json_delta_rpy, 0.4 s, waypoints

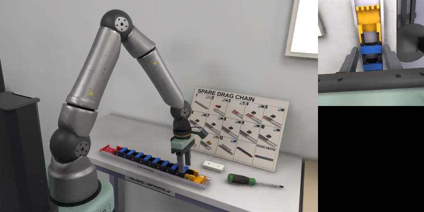R 371 -236 55, 0 -13 -99, -100 3 0, 49. Base. Camera -469 -567 603, 83 45 -32, 48 -88 2

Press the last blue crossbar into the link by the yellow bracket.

{"arm": {"position": {"x": -0.2, "y": -0.6, "z": 6.7}, "rotation": {"roll": 6.5, "pitch": 0.1, "yaw": 0.1}}, "base": {"forward": 0.0, "left": -0.2, "turn_left": 0.0}}
